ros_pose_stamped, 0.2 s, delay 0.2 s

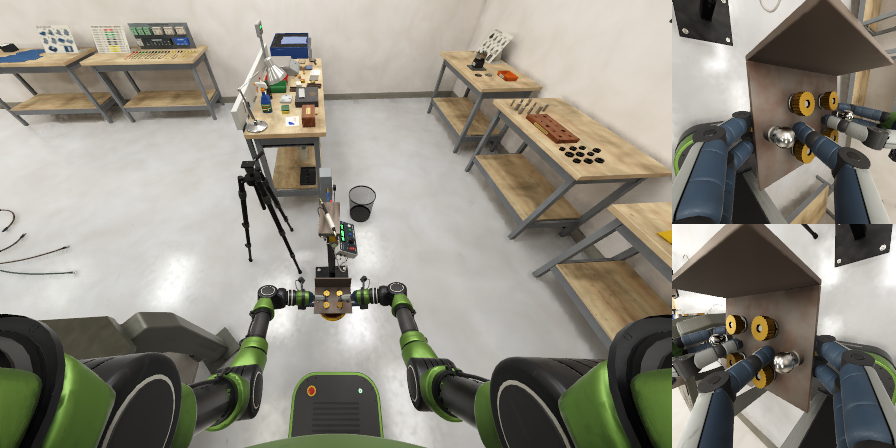R 448 -37 9, 13 62 -78, 7 -79 -61, 24, tips 0 -19 146, 12 26 149, -12 18 147. L 446 63 12, 18 -61 -78, -5 -79 61, 22, tips 0 18 145, 12 -26 148, -12 -18 147. Base. Head 0 52. Camera 114 0 968, 62 0 -79, 0 -100 0
right_pose: {position: {x: 0.4475, y: -0.0366, z: 0.0087}, orientation: {x: -0.942, y: -0.011, z: -0.073, w: 0.327}}
right_gripper: {position: 0.0239}
right_thumb: {thumb_x: 0.0000, thumb_y: -0.0190, thumb_z: 0.1457}
right_index: {index_x: 0.0115, index_y: 0.0260, index_z: 0.1487}
right_middle: {middle_x: -0.0115, middle_y: 0.0181, middle_z: 0.1466}
left_pose: {position: {x: 0.4460, y: 0.0627, z: 0.0120}, orientation: {x: 0.942, y: 0.004, z: 0.093, w: 0.322}}
left_gripper: {position: 0.0225}
left_thumb: {thumb_x: 0.0000, thumb_y: 0.0179, thumb_z: 0.1452}
left_index: {index_x: 0.0115, index_y: -0.0257, index_z: 0.1482}
left_middle: {middle_x: -0.0115, middle_y: -0.0176, middle_z: 0.1466}
base: {forward: 0.0000, left: 0.0000, turn_left: 0.000}
head: {pan: 0.001, tilt: 0.901}

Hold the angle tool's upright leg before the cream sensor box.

right_pose: {position: {x: 0.4451, y: -0.0355, z: 0.0177}, orientation: {x: -0.944, y: -0.016, z: -0.075, w: 0.320}}
right_gripper: {position: 0.0090}
right_thumb: {thumb_x: 0.0000, thumb_y: -0.0180, thumb_z: 0.1455}
right_index: {index_x: 0.0115, index_y: 0.0171, index_z: 0.1466}
right_middle: {middle_x: -0.0115, middle_y: 0.0159, middle_z: 0.1465}
left_pose: {position: {x: 0.4435, y: 0.0615, z: 0.0209}, orientation: {x: 0.944, y: 0.000, z: 0.096, w: 0.316}}
left_gripper: {position: 0.0076}
left_thumb: {thumb_x: 0.0000, thumb_y: 0.0183, thumb_z: 0.1453}
left_index: {index_x: 0.0115, index_y: -0.0168, index_z: 0.1462}
left_middle: {middle_x: -0.0115, middle_y: -0.0076, middle_z: 0.1446}
base: {forward: 0.0003, left: 0.0000, turn_left: 0.000}
head: {pan: -0.001, tilt: 0.901}
